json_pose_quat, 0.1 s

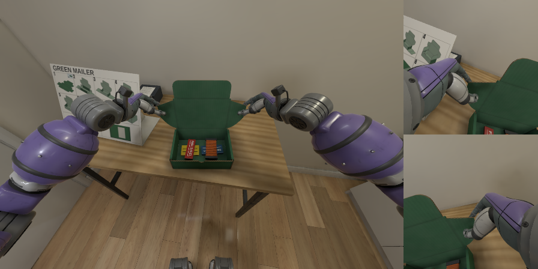R 569 -155 978, 32 67 -67, 90 -43 0, 17, tips 15 24 124, 15 67 126, 6 43 74, -10 40 66. L 570 157 974, 31 -67 -67, -91 -42 0, 16, tips 15 -25 124, 15 -69 126, 6 -44 74, -10 -40 66. Base. Head 0 50. Camera 164 0 1308, 64 0 -76, 0 -100 0
{"right": {"position": [0.569, -0.155, 0.978], "rotation": [0.218, -0.772, -0.489, -0.343], "gripper": 0.017, "thumb": [0.015, 0.024, 0.124], "index": [0.015, 0.067, 0.126], "middle": [0.006, 0.043, 0.074], "ring": [-0.010, 0.040, 0.066]}, "left": {"position": [0.570, 0.157, 0.974], "rotation": [0.220, 0.769, -0.494, 0.341], "gripper": 0.016, "thumb": [0.015, -0.025, 0.124], "index": [0.015, -0.069, 0.126], "middle": [0.006, -0.044, 0.074], "ring": [-0.010, -0.040, 0.066]}, "base": [0.000, 0.000, 0.000], "head": [0.001, 0.871]}

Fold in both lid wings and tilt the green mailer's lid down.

{"right": {"position": [0.569, -0.156, 0.978], "gripper": 0.011, "thumb": [0.015, 0.027, 0.124], "index": [0.015, 0.062, 0.125], "middle": [0.006, 0.043, 0.075]}, "left": {"gripper": 0.010, "thumb": [0.015, -0.029, 0.124], "index": [0.015, -0.064, 0.125], "middle": [0.006, -0.044, 0.075]}}
